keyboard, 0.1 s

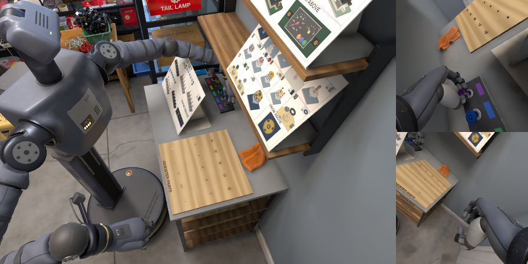R -179 730 164, 0 100 1, 93 0 38, 11, tips 17 28 107, 17 66 108, 6 43 74, -10 40 66, -21 39 60. L 160 1016 955, -5 99 12, -40 -13 91, 14, tips 19 -32 124, 23 -59 123, 7 -64 124, -11 -43 56, -22 -42 51. Base. Camera 1082, -1 81 58, 100 1 0

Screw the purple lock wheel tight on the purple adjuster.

L> z5 thumb -1 2 0 index 0 -2 0 middle 0 -2 0
